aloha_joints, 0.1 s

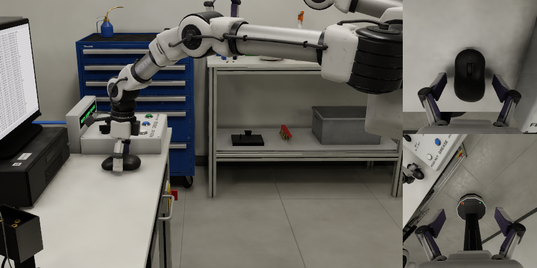R joints 114 -22 3 9 -109 23, 668 8 509, 0 0 -100, 0 -100 0, 96. L joints 98 9 44 -5 -50 37, 728 359 132, 6 6 -100, 68 -73 0, 90. Torso joints 661. Camera -284 1047 625, 67 -67 -32, -71 -71 0
[1.716, 0.157, 0.770, -0.091, -0.870, 0.652, 0.94, 1.984, -0.380, 0.048, 0.156, -1.904, 0.401, 1.00, 0.661]

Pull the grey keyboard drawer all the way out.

[1.763, 0.160, 0.824, -0.097, -0.861, 0.659, 0.94, 1.976, -0.379, 0.031, 0.154, -1.913, 0.403, 1.00, 0.661]
